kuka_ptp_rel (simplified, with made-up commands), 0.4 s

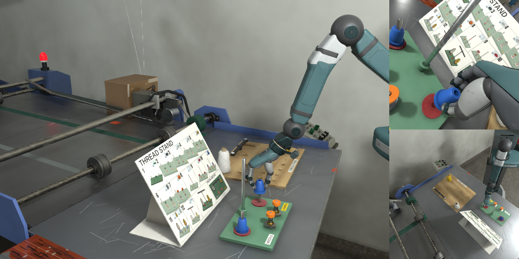R joints 14 39 123 -19 0, 549 -110 91, 0 0 -100, 97 -25 0, 21, tips 16 28 124, 24 65 125, 7 61 125. Torso joints 803. Base. Camera 1010 1162 757, -17 -93 -32, -98 18 -2

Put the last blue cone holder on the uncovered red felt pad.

PTP_REL {A1 -0.03, A2 6.05, A3 -1.93, A4 -4.13, A5 0.02}
GRIP(5.4)
